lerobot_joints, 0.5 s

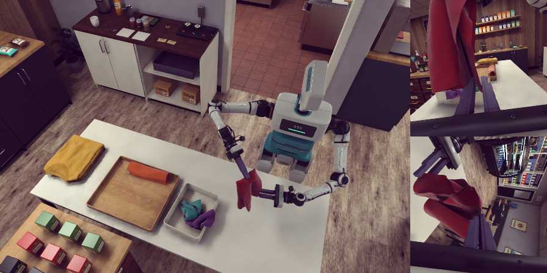R joints 104 67 -86 100 -62 44 69, 585 -194 440, 59 68 -43, 28 33 90, 3. L joints 46 18 -58 77 131 -35 -84, 535 -137 222, 16 -99 -2, -99 -16 0, 15. Torso joints 405. Base. Camera 1398 -112 1721, -59 -23 -77, -36 93 -1
{"right_j1.pos": 104.3, "right_j2.pos": 66.6, "right_j3.pos": -85.6, "right_j4.pos": 99.8, "right_j5.pos": -61.9, "right_j6.pos": 44.3, "right_j7.pos": 69.4, "right_grip.pos": 2, "left_j1.pos": 46.1, "left_j2.pos": 18.3, "left_j3.pos": -58.1, "left_j4.pos": 77.0, "left_j5.pos": 131.4, "left_j6.pos": -35.3, "left_j7.pos": -84.1, "left_grip.pos": 12, "t1.pos": 404.7, "forward.pos": 0.0, "left.pos": 0.0, "turn_left.pos": 0.0}

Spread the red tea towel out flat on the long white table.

{"right_j1.pos": 104.3, "right_j2.pos": 66.7, "right_j3.pos": -85.6, "right_j4.pos": 99.8, "right_j5.pos": -61.9, "right_j6.pos": 44.3, "right_j7.pos": 69.4, "right_grip.pos": 0, "left_j1.pos": 46.2, "left_j2.pos": 18.2, "left_j3.pos": -58.0, "left_j4.pos": 76.7, "left_j5.pos": 131.4, "left_j6.pos": -35.5, "left_j7.pos": -84.1, "left_grip.pos": 1, "t1.pos": 404.7, "forward.pos": -0.1, "left.pos": 0.0, "turn_left.pos": 0.0}
